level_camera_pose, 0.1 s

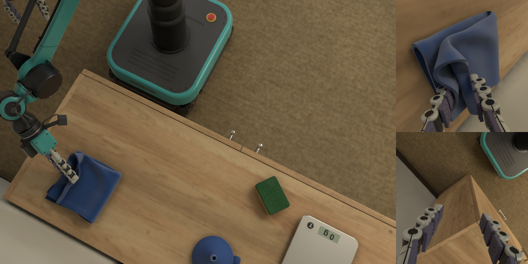R -464 1050 621, 4 99 -14, 97 0 24, 60. L -366 1179 198, 40 73 -55, 67 -64 -37, 26. Camera 1219, 0 96 26, 100 0 0
R384763405504599486597500524060 L409795299540573445567436463026

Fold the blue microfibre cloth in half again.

L405793301539574445568437463026
